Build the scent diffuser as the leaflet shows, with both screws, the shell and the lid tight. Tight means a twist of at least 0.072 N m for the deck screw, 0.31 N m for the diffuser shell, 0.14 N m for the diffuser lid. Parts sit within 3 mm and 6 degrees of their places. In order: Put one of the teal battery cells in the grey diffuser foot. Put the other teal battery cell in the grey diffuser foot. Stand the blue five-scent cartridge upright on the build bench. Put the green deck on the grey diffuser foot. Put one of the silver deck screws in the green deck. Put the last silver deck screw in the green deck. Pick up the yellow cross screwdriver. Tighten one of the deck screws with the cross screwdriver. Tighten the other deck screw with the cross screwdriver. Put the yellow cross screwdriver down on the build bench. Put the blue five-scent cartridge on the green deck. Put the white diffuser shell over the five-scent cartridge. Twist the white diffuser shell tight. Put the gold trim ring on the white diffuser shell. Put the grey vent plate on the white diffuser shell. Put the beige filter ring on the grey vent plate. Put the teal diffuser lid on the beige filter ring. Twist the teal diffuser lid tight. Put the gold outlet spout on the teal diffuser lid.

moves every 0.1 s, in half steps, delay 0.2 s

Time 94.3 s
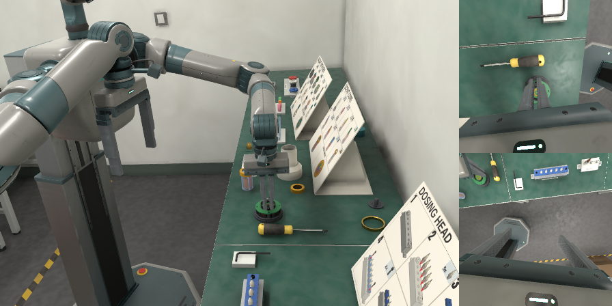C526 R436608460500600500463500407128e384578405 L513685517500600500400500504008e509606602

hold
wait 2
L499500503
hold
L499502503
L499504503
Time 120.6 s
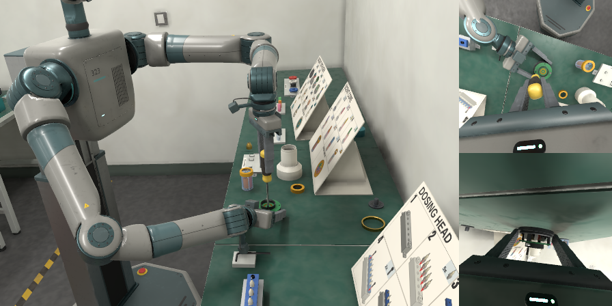C526 R514696530540544580411500545091e409650446 L513652520500600500449500586029e513582605

L497498503500346500500e500506500
L494498502500346500500e499506498
L494498502500346500500e499506498
L494498502500346500500e499508496
L496498501500346500500e499508498
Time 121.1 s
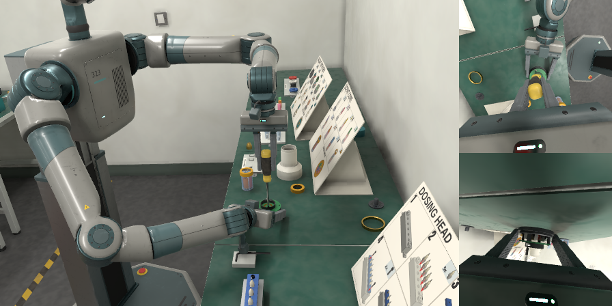C526 R514696530541544580411500545091e409651445 L513652520500600500400500508029e513582605

L496498501500346500500e499506498
L496498501500346500500e499508498
L498496501500346500500e499506498
L498498501500346500500e499508496
L498498501500346500500e499508496
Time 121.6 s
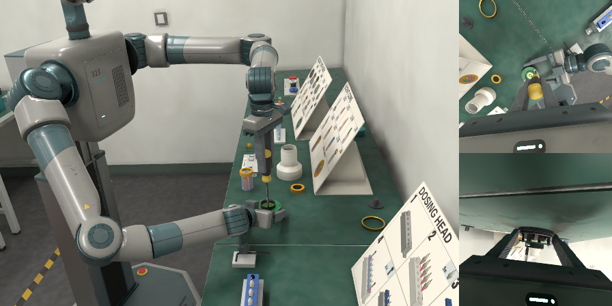C526 R514696530540544580411500545091e409651446 L513652520500600500445500417029e513583605

L498498501500346500500e499508496
L497500499498352501500e499510498
L497506499498390501500
L500512500500440500500
L499510503500514500500
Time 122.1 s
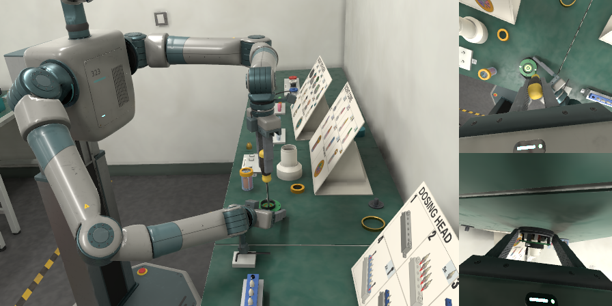C526 R514696530540544580411500545091e409651446 L513652520500600500546500411029e513584605

L499506503500578500500
L499506503500624500500
L500506504500644500500e500498500
L500508504499652498500e501494502
L500508504497656499500e501494502
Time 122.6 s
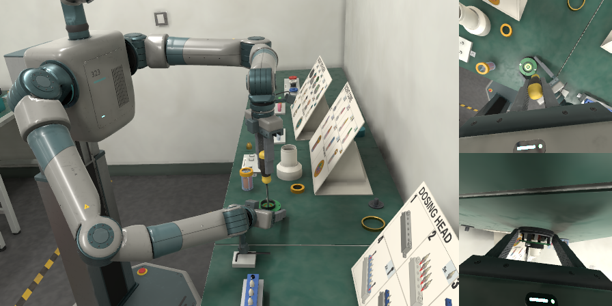C526 R514696530540544580411500545091e409651446 L513653520500600500538500408029e513585604

L500508504497656499500
L501508502497656499500
L501508502497656499500
L500508500497656499500
L500508500497656499500e500500500
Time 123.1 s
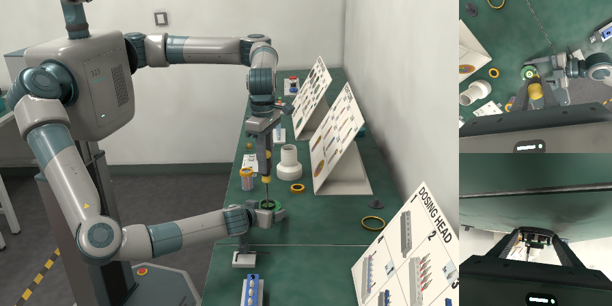C526 R514696530540544580411500545091e409651446 L512653520499600501439500421029e513583605

L500508500498658501500e500498500
L502508499498658501500e500498500
L501508497496658501500e501504502
L501508497496656501500e500504500
L501508497496656501500e500504500
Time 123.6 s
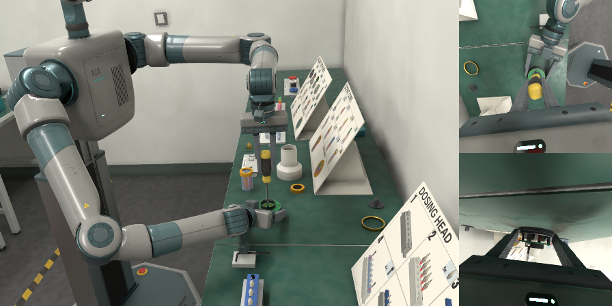C526 R514696530541544580411500545091e409651446 L513653520500600501401500515029e513582604

L499508496496656501500e500504500
L499510496496656501500e500506500
L497510497496658501500e500506500
L497510497496658501500e500506500
L497510497496658501500e500508500
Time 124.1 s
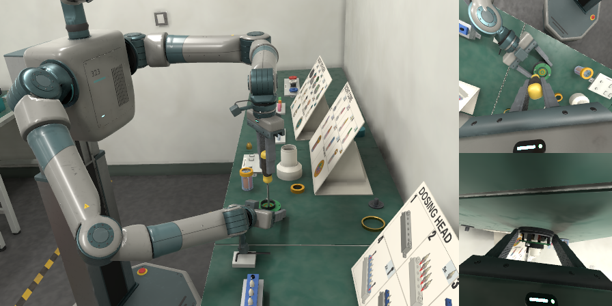C526 R514696530541544580411500545091e409651446 L514653520500600502465499594029e513581604

L495510498496656501500e500508500
L495510498498654501500e499510498
L495502498498618501500e500504500
L497494497
L497492499498496501500
